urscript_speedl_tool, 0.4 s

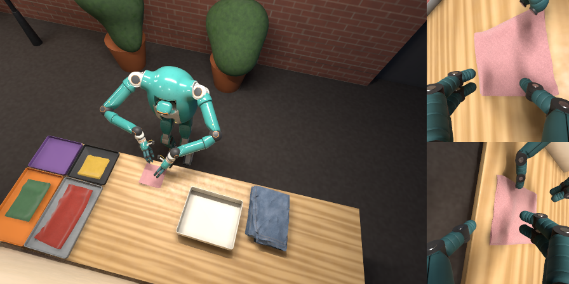R -379 1620 741, 38 75 -55, -2 -59 -81, 65, tips 0 -42 145, 12 40 146, -12 40 146. L -308 1617 627, -54 78 -31, 33 54 78, 66, tips 0 42 145, 12 -41 146, -12 -41 146. Base. Camera 2483, 5 87 48, 100 -5 0

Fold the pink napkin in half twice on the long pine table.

speedl(in_tool([-0.060, 0.090, 0.030, 0.12, -0.01, 0.07]), a=5) # right
rq_move(123) # right
set_thumb([0.000, 0.000, 0.000]) # right
set_index([0.000, 0.000, 0.000]) # right
set_middle([0.000, 0.000, 0.000]) # right
speedl(in_tool([0.002, 0.001, 0.002, 0.00, 0.00, 0.00]), a=5) # left
rq_move(122) # left
set_thumb([0.000, 0.000, 0.000]) # left
set_index([0.000, 0.000, 0.000]) # left
set_middle([0.000, 0.000, 0.000]) # left
set_base([0.000, 0.000, 0.000])
